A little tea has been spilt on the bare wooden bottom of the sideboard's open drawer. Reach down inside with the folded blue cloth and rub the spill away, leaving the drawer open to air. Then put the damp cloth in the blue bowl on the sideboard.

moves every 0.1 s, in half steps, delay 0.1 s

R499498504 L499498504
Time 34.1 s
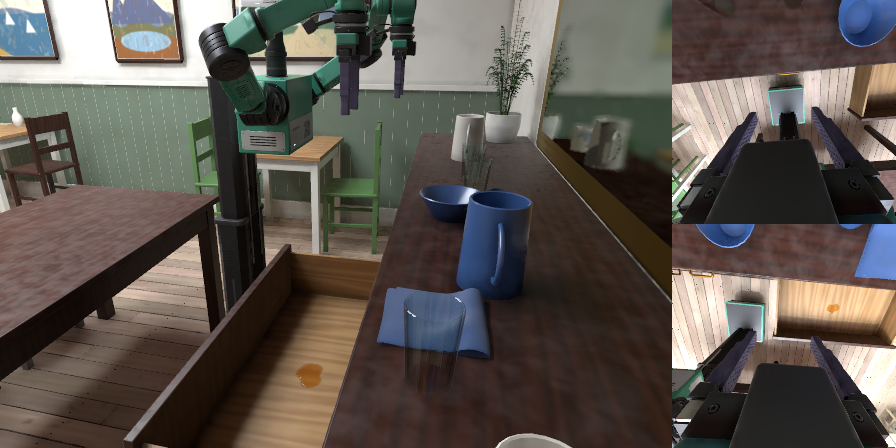C522 R507530488500600500476500403080e441502504 L546532582500600500476500403080e525502648

R497502503 L499504504
R497514503e502516501 L497514503e501516498
R499528504e502530501 L497528503e499532497
R499540504e502540501 L499540502e501542498
R499550502e499546497 L499550502e504546501
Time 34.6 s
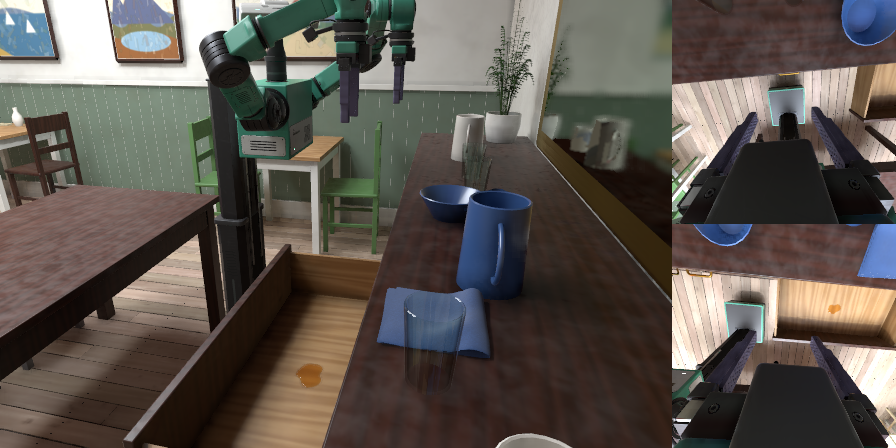C522 R507535488500600500476500403080e441505504 L545537582500600500476500403080e525505648

R499546502e499544497 L499546504e502544501
R497540503e500540500 L499540504e500542500
R496536505e502540501 L497538503e501540498
R497536503e503540499 L497538503e501540498
R499534502e504536501 L499536504e501538498
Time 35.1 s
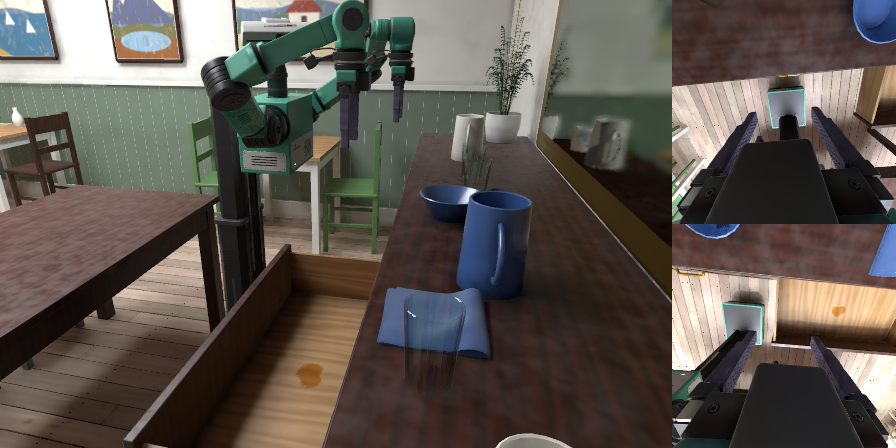C522 R507549488500600500476500403080e441520503 L545551582500600500476500403080e526519648

R499536504e504536501 L499536504e501538498
R499536504e502538501 L499536504e501540498
R497530503e503534503 L497530503e498536495
R497516503e504524506 L497518503e496528494
hold
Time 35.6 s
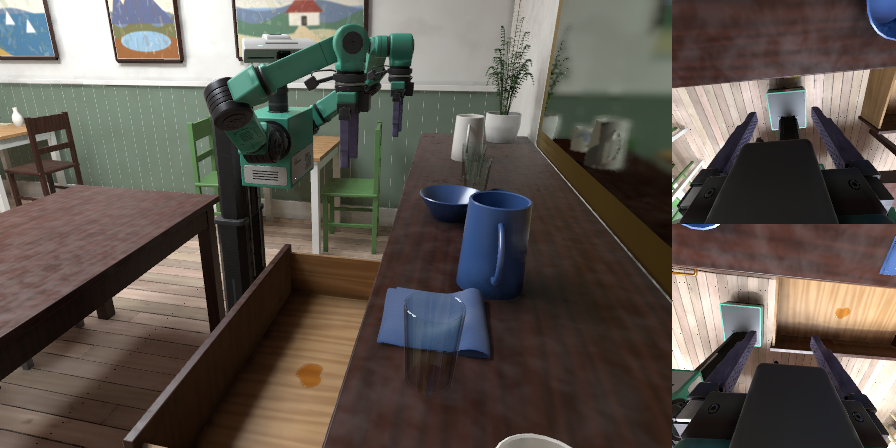C522 R507558488500600500476500403080e441528504 L546559582500600500476500403080e525528648

hold
R499500504
hold
L499500502
R500500496499502497500
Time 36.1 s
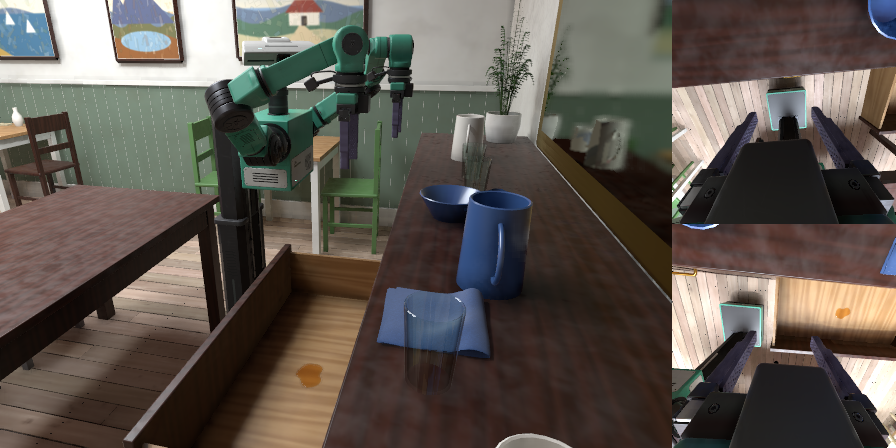C522 R507558488500600500476500403080e441529504 L546560582500600500476500403080e525529648

R502502484496506494500e496494505
R508506469493512491500e491486512
R513508456488518487500e489488511
R515510444487520482500e489500502
R518512434486522480500
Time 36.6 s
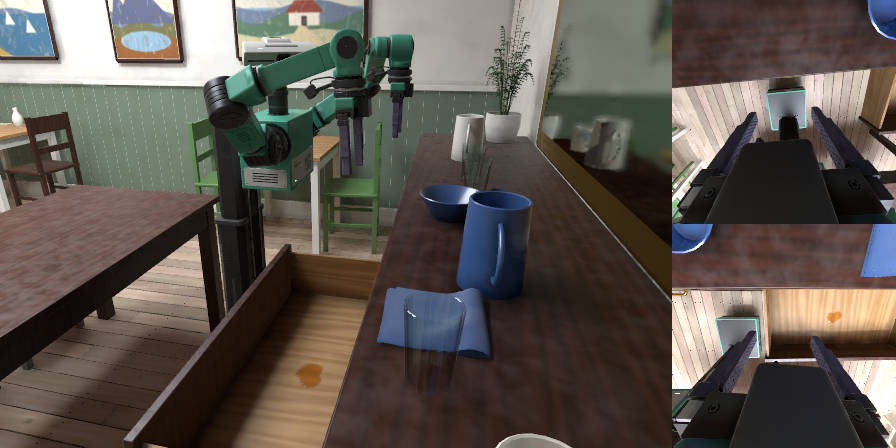C522 R510560478510599492464496407080e439528505 L546560582500600500476500403080e525529647

R519514428484526479500
R519514426482526478500
R519514426482526478500
R517512425482526478500e498530482
R518510423482526478500
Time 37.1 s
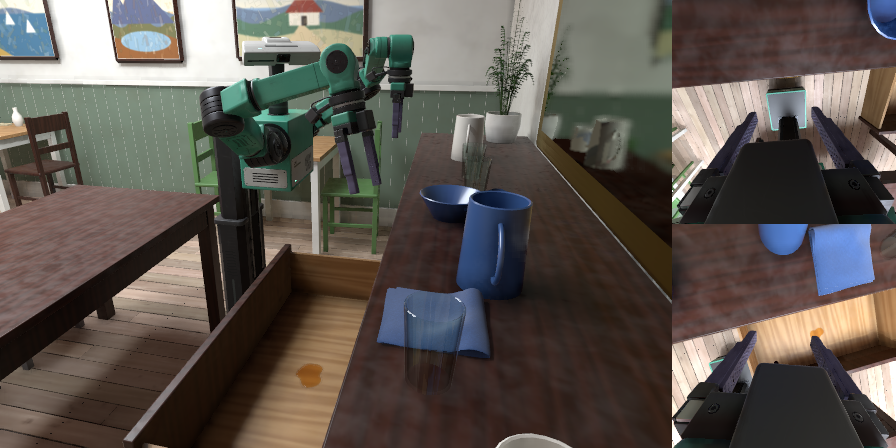C522 R516564457524594474441493419080e437534502 L546560582500600500476500403080e525529648

R518512423482526478500
R517512425482526478500
R517512427482526478500
R517514425482526478500
R521518420482526478500
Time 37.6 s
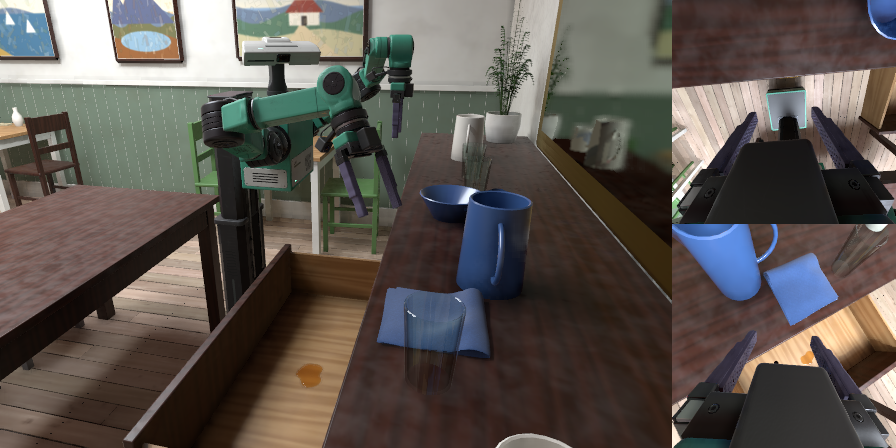C522 R520568438532584456424495435080e438538499 L546560582500600500476500403080e525529648

R524530419484522481500
R527548423489516485500
R529558430493510491500
R529560440
R526554454
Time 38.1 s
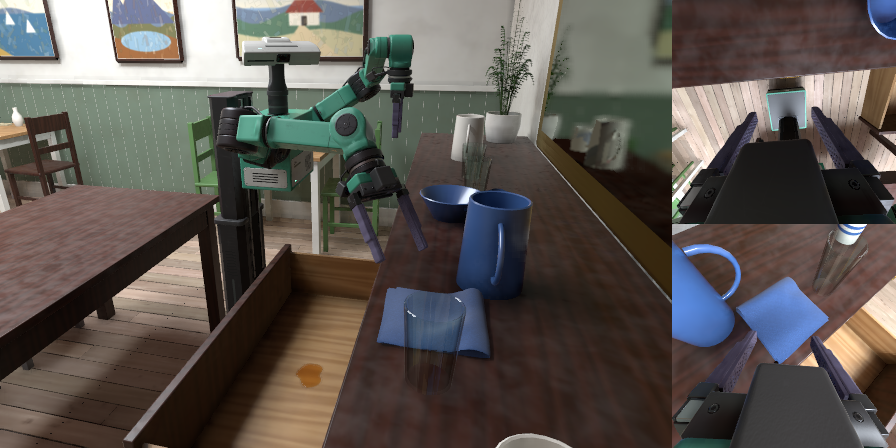C522 R528581416534575444415499448080e447541497 L546560582500600500476500403080e525529648

R522546464
R519536473
R515526484499500497500
R508518490
hold
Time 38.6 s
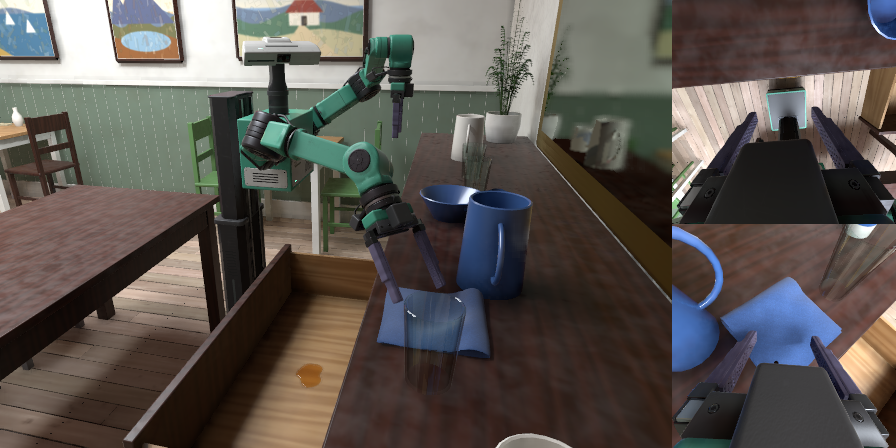C522 R533592407534575443415500448080e463545497 L546560582500600500476500403080e525529648

hold
hold
hold
hold
R498498506
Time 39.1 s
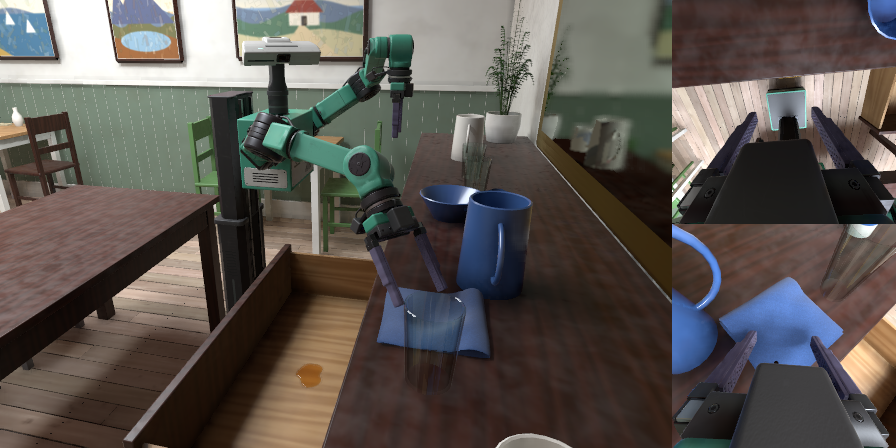C522 R533592407535575443415500448080e463545497 L546560582500600500476500403080e525529648

R495496507
R495494507
hold
hold
hold
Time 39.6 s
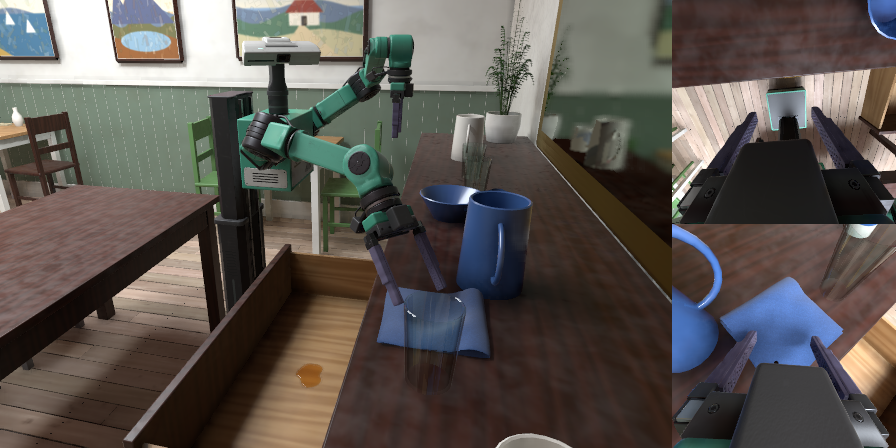C522 R533592407535574443414500448080e462545497 L545560582500600500476500403080e525529648

R497502503
R494514504
R494526504498500499500
R495520502
R497510503
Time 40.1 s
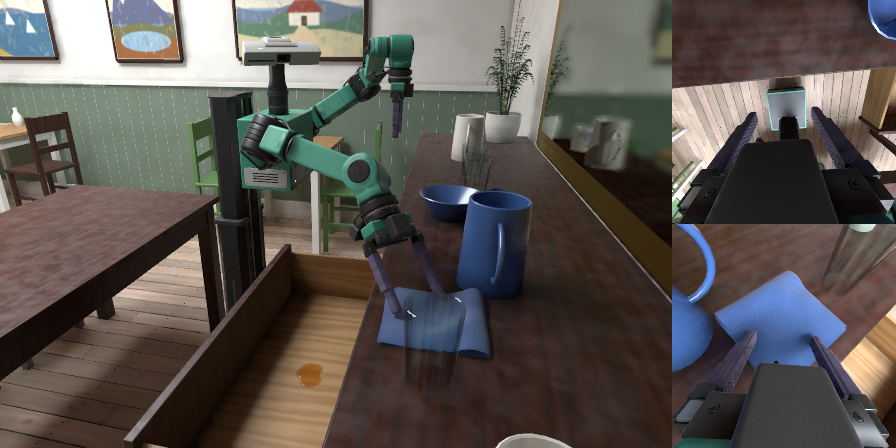C522 R533596407535574442415500448080e461546497 L545560582500600500476500403080e525529648

R497508503
R497508503
hold
hold
R497508503
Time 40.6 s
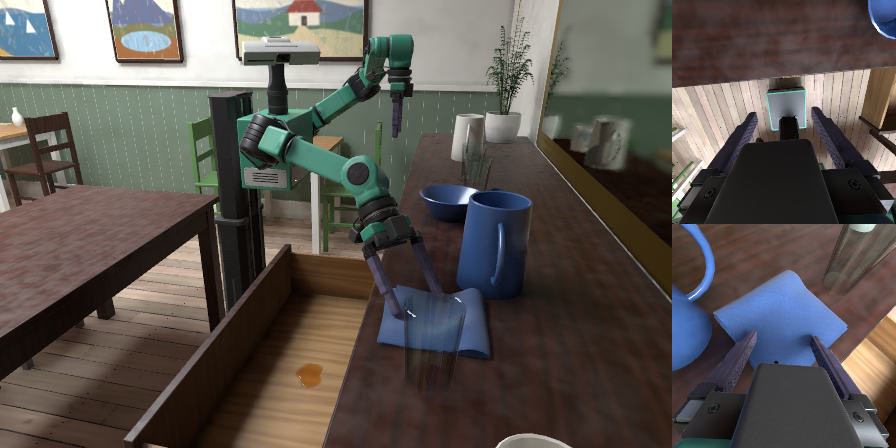C522 R533597407535573442415500448080e461546497 L545560582500600500476500403080e525529648

R497510503502500501492
hold
R497508503501500503490
hold
R497510503502500501492
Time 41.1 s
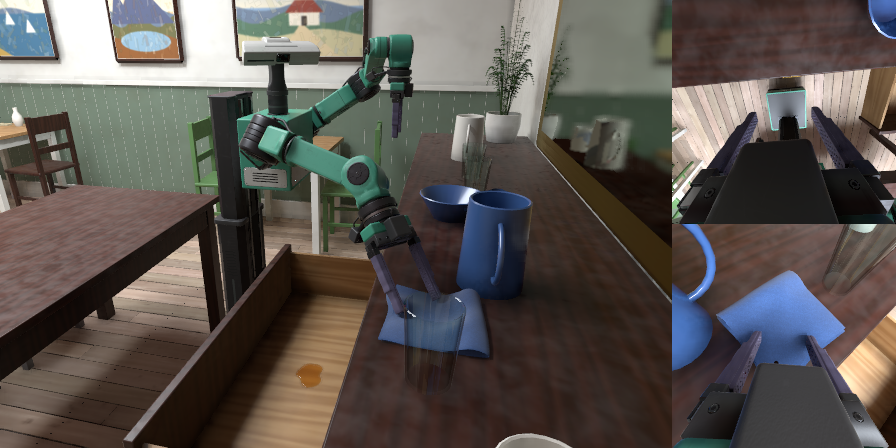C522 R533597407535573442415500448066e461546497 L545560582500600500476500403080e525529647

hold
R495510502502500501493
hold
R496510500503502503493
hold
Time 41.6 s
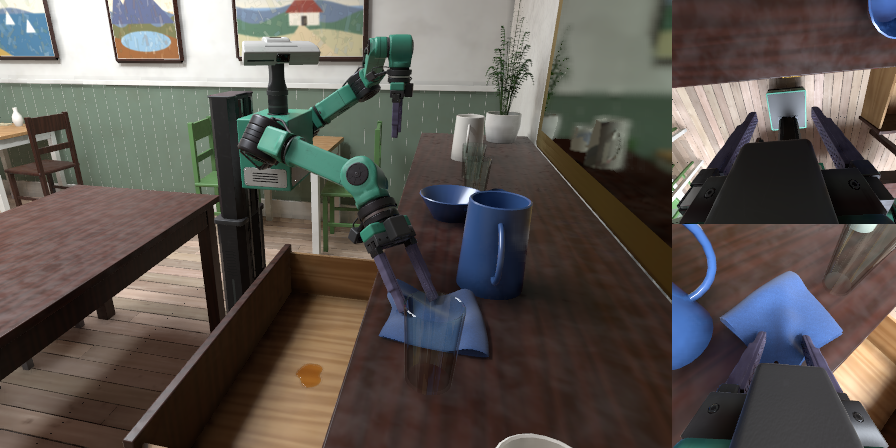C522 R533597407535573442414500448046e461546497 L545560582500600500476500403080e525529647

R497508503502500501492
hold
R496510500502500501493
hold
R497510503501500503493
